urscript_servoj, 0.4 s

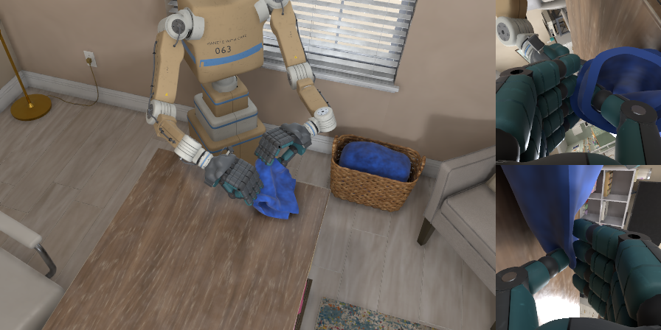R joints 42 34 72 72 -55 -42, 806 -265 884, 73 55 -40, 29 27 92, 1, tips 0 -25 177, 43 2 183, 14 2 183, -14 2 183, -43 2 183. L joints 61 2 49 80 -74 -91, 703 -150 905, 8 -97 -24, 30 26 -92, 1, tips 0 19 180, 43 -8 184, 14 -8 184, -14 -8 184, -43 -8 184. Torso joints 367. Camera 1728 -751 2145, -61 31 -73, 45 89 0
servoj([0.7331, 0.5928, 1.2614, 1.2480, -0.9659, -0.7412]) # right
rq_move(253) # right
set_thumb([0.000, -0.025, 0.177]) # right
set_index([0.043, 0.002, 0.183]) # right
set_middle([0.014, 0.002, 0.183]) # right
set_ring([-0.014, 0.002, 0.183]) # right
set_little([-0.043, 0.002, 0.183]) # right
servoj([1.0628, 0.0388, 0.8598, 1.3950, -1.2858, -1.5878]) # left
rq_move(253) # left
set_thumb([0.000, 0.019, 0.180]) # left
set_index([0.043, -0.008, 0.184]) # left
set_middle([0.014, -0.008, 0.184]) # left
set_ring([-0.014, -0.008, 0.184]) # left
set_little([-0.043, -0.008, 0.184]) # left
set_torso([0.367])

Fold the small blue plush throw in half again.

servoj([0.6836, 0.6119, 1.2732, 1.2727, -0.9760, -0.7745]) # right
rq_move(255) # right
set_thumb([0.000, -0.008, 0.171]) # right
set_index([0.043, -0.007, 0.179]) # right
set_middle([0.014, -0.007, 0.179]) # right
set_ring([-0.014, -0.007, 0.179]) # right
set_little([-0.043, -0.007, 0.179]) # right
servoj([1.0232, 0.0015, 0.8561, 1.3806, -1.3016, -1.8639]) # left
rq_move(255) # left
set_thumb([0.000, -0.007, 0.168]) # left
set_index([0.043, 0.003, 0.179]) # left
set_middle([0.014, 0.003, 0.179]) # left
set_ring([-0.014, 0.003, 0.179]) # left
set_little([-0.043, 0.003, 0.179]) # left
